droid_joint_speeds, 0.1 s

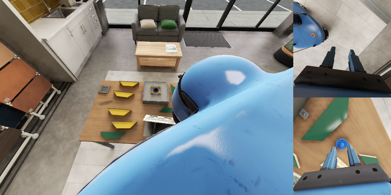R joints 67 35 54 0 -89 96, 293 -728 64, 0 0 -100, 28 -96 0, 32. L joints 88 -6 106 0 -99 -110, 90 532 33, 0 0 -100, 38 93 0, 40. Torso joints 758. Base. Camera 83 -46 854, 41 -36 -84, -66 -75 0

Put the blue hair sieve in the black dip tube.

[-0.01, 0.06, -0.40, 0.00, 0.34, 0.01, 0.65, 0.00, 0.00, 0.00, 0.00, 0.00, 0.00, 0.57, 0.000, 0.000, 0.000, 0.00]
